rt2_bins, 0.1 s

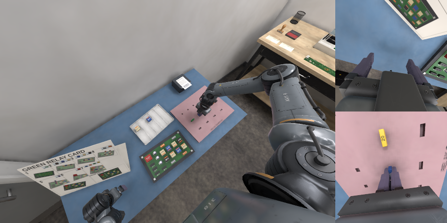R 364 -474 887, 0 0 -100, -100 -2 0, 8. L 275 250 960, 0 0 -100, 17 -99 0, 94. Base. Camera 209 -38 1739, 34 -27 -90, -61 -79 0

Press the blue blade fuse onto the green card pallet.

0 128 128 135 128 128 128 254 128 128 128 128 128 128 0 128 128 128
